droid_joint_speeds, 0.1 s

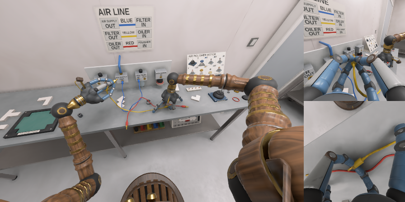R joints 51 87 -102 109 83 -79 40, 645 -244 9, 0 0 -100, 95 30 0, 11, tips 0 -14 162, 140 0 162, 0 16 162, -140 0 162. L joints 29 13 -13 129 72 -73 100, 677 155 278, 66 -76 0, -54 -46 70, 11, tips 0 12 177, 14 1 178, 1 -19 178, -15 0 178. Torso joints 306. Base. Camera 116 -14 671, 68 -11 -73, -17 -99 0

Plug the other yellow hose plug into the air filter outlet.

[0.02, 0.20, 0.25, 0.08, 0.26, -0.17, 0.00, 1.00, 0.000, 0.000, 0.000, -0.030, 0.000, 0.023, 0.000, 0.000, 0.000, 0.030, 0.000, 0.022, 0.00, -0.01, 0.00, 0.00, 0.00, 0.00, -0.01, 1.00, 0.000, 0.000, 0.000, 0.000, 0.000, 0.000, 0.000, 0.000, 0.000, 0.000, 0.000, 0.000, 0.004, 0.000, 0.000, 0.00]
